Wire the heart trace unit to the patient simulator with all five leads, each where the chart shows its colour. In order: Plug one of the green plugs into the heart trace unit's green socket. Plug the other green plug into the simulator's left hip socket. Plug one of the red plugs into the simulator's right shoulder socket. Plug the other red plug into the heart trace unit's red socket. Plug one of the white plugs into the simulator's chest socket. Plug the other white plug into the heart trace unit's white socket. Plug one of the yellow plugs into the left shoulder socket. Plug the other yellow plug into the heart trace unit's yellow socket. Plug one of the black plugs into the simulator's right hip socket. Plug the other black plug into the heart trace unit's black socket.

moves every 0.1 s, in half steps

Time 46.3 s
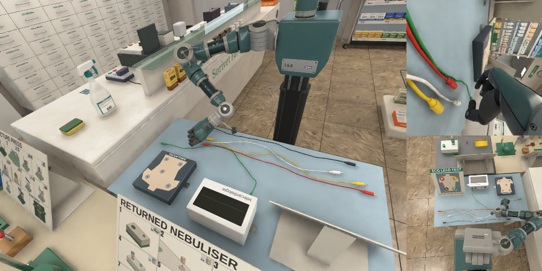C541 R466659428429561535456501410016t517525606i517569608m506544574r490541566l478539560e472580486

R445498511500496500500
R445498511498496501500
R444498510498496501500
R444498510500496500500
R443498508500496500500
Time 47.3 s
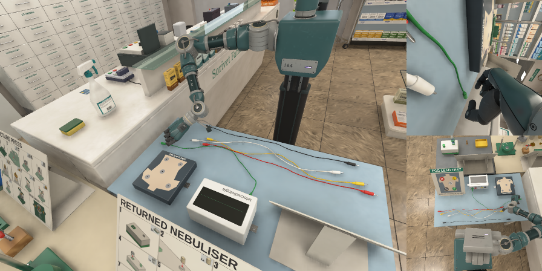C541 R437660432427561531462500408016t517525606i517569608m506544574r490541566l478539560e473575502

R450510511500498500500
R452516510
R455520508
R472524504
R491524501
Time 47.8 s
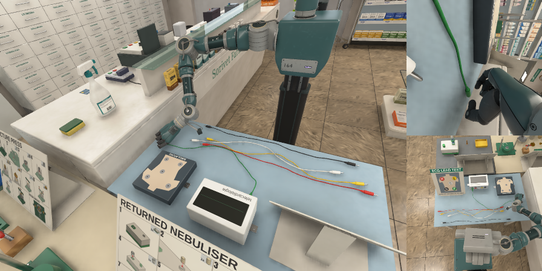C541 R426665434427561530462501407016t517525606i517569608m506544574r490541566l478539560e473575502

R503514501e497502485
R504504502
hold
hold
hold
R503500501
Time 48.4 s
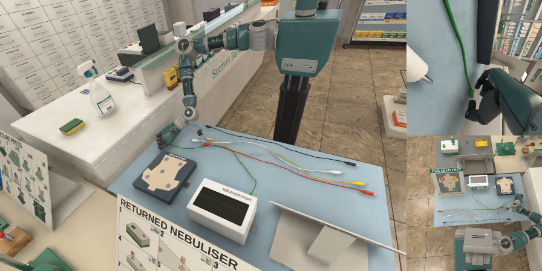C541 R426666434427561530462501407016t517525606i517569608m506544574r490541566l478539560e473576500

R503506501
R504508502
Re502510506
R501500502
R501500502
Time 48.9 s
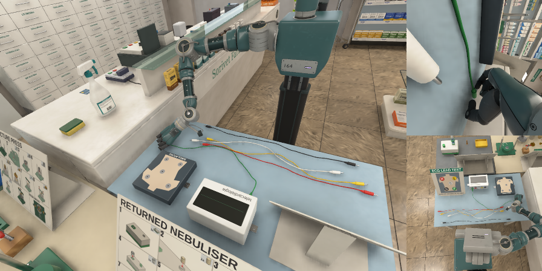C541 R426668434427561530462501407016t517525606i517569608m506544574r490541566l478539560e473577501

R503500501
R503502501
hold
R502500499
R502502499
Rt500499500
R503498501
Rt501499501
